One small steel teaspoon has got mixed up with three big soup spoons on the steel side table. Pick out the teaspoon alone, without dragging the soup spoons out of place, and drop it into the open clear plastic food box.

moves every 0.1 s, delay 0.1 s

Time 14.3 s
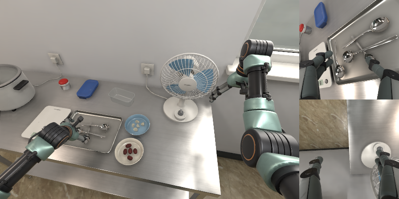C546 R589617368500600500402500519126t500425646i512574647m488574647e575585294 L413657355486578561571551451080t500549646i512452647m488452647e388606247

hold
L501500498
L501503498
L500505498
L500504498
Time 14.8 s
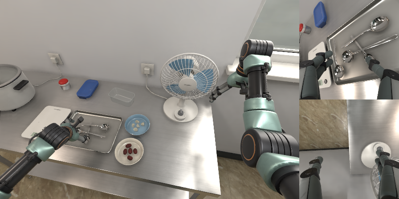C546 R589617368500600500402500519126t500425646i512574647m488574647e575585294 L413658355486578561571551451080t500549646i512452647m488452647e389607246

L500504497
L500504497501500501500
L501505498
L501505499
L500504499
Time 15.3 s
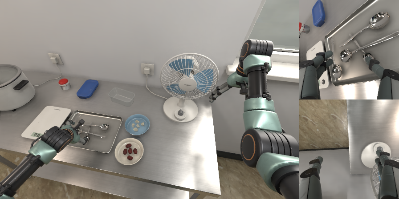C546 R589617368500600500402500519126t500425646i512574647m488574647e575585294 L413661354486577562571552452080t500549646i512452647m488452647e391609245

L500504499
L501505499
L501505499
L500498499
hold
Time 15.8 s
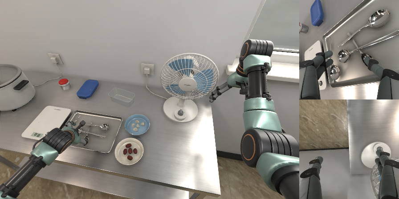C546 R589617368500600500402500519126t500425646i512574647m488574647e575586295 L413663355486578562571551451078t500547646i512452647m488452647e392610245

hold
hold
hold
hold
hold
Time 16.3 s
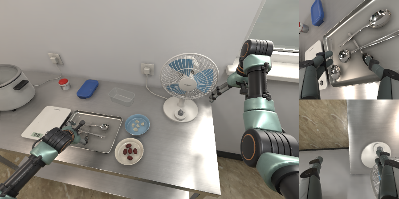C546 R589617368500600500402500519126t500425646i512574647m488574647e575585294 L413663355486577562571552452079t500549646i512452647m488452647e392610244

L500498496
L501498493
L502498490
L503499488
L507499486
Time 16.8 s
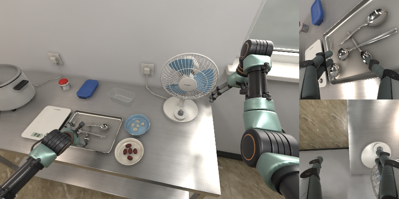C546 R589617368500600499402500519126t500425646i512574647m488574647e575585294 L413662352486577562571552452080t500549646i512452647m488452647e391609243

L513499488
L519499491
L523499494
L526499496
L527499497
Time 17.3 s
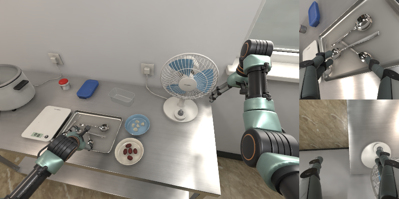C546 R589617368500600500402500519126t500425646i512574647m488574647e575585294 L423662347486577562571552452080t500549646i512452647m488452647e401616237

L526498498
L523498499
L520499499
L517499499
L513499499
